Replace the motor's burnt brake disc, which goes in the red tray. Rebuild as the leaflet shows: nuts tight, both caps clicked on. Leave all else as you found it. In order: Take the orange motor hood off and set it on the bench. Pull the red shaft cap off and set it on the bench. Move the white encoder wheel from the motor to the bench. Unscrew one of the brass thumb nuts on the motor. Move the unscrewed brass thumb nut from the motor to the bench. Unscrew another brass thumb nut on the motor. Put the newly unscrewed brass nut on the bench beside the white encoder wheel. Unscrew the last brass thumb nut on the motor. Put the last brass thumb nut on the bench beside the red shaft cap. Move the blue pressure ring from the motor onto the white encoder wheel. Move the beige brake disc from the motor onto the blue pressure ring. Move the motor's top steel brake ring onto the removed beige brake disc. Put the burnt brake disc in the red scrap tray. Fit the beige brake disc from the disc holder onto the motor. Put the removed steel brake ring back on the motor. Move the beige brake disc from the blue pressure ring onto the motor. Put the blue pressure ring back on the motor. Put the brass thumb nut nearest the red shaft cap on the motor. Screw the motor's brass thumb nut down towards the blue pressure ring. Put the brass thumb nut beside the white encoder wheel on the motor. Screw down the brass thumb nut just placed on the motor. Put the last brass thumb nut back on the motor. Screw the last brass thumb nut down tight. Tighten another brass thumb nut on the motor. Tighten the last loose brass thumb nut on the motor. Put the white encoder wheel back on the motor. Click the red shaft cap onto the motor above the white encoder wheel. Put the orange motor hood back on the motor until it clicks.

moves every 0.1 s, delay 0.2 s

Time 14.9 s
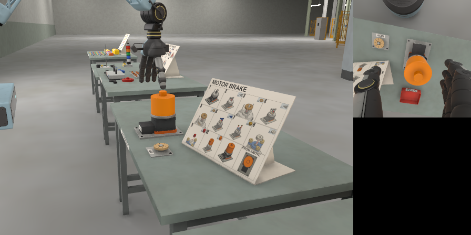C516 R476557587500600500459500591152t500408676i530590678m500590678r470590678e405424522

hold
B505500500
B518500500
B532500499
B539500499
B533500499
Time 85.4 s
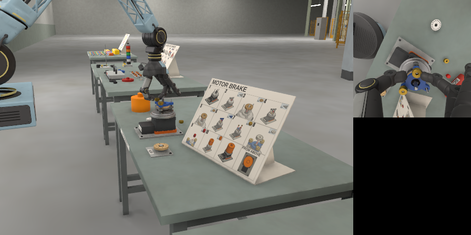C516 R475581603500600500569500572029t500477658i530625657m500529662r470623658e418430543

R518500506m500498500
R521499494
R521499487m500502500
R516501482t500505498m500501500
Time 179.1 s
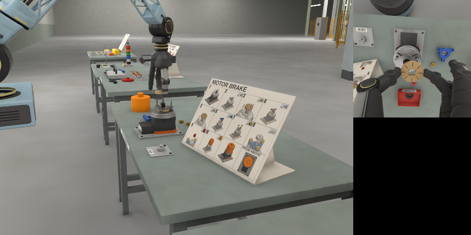C516 R484571600500600500471500596051t500462676i530599675m500536678r470602674e430431525

hold
hold
R501508500
R501517500
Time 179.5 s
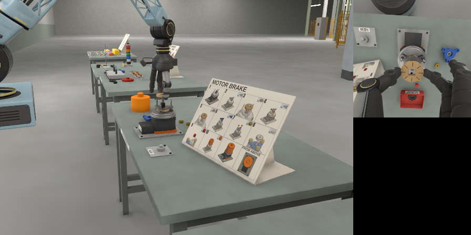C516 R485573598500600500471500596051t500462676i530599675m500536678r470602674e430431525

R500522500
R499521500
R499520500
R500519500
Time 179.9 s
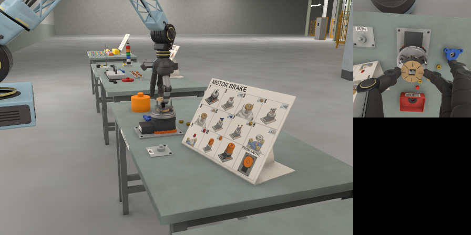C516 R485579598500600500471500596051t500462676i530599675m500536678r470602674e433435528

R501512500
hold
hold
R500501500
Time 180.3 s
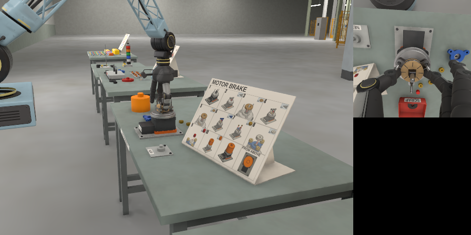C516 R485585598500600500471500596051t500462676i530599675m500536678r470602674e435437529

Rt500515497i500499500m500477494r500505497
Rt500505499m500492499r500502499
R500500500t500499500i500501500m500500501r500501500
Ri500501500m500501500r500499500
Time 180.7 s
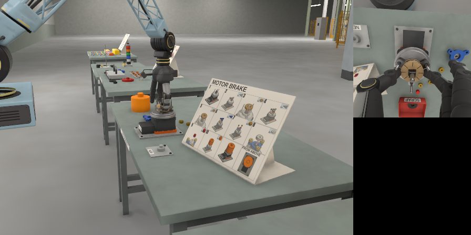C516 R485585598500600500471500596051t500461676i530598675m500536678r470602674e435437529

Rt500499500
Rm500500499
Rt500497500i500504497m500502500r500505497
Rt500493500i500512493m500507500r500511493
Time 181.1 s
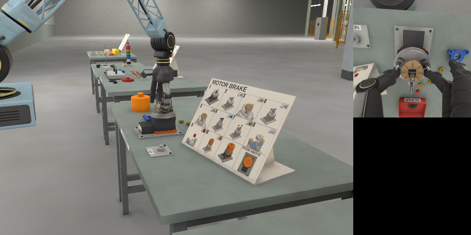C516 R485585598500600500471500596055t500459676i530599675m500538678r470601674e435437529

Rt500492500i500516490m500507500r500515490
Rt500495500i500516489m500505500r500515490
R500496499t500499500i500513490m500501500r500512490
R500485499i500510492r500508493
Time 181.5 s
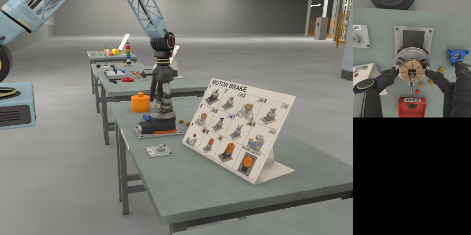C516 R485585598500600500471500596068t500453676i530613666m500545678r470616665e435437529

R500473500i500507494r500505496
R499467501
R497468506i500502498
R491473520r500502498
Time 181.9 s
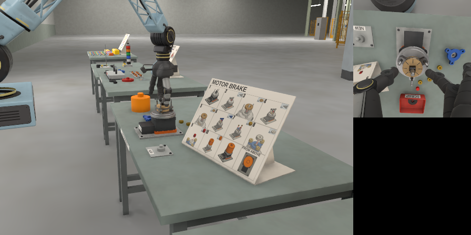C516 R485578598500600500471500596068t500453676i530623658m500545678r470621660e433434527

R483481537
R475493552r500501499
R472507559
R473522560
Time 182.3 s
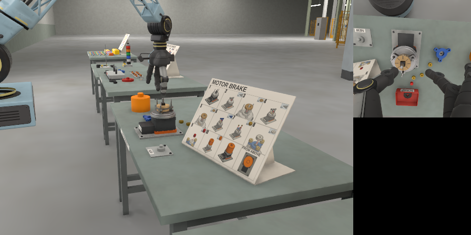C516 R480568608500600500471500596068t500453676i530624657m500544678r470624658e428431529

R476535556
R481548547
R486556537
R491560525
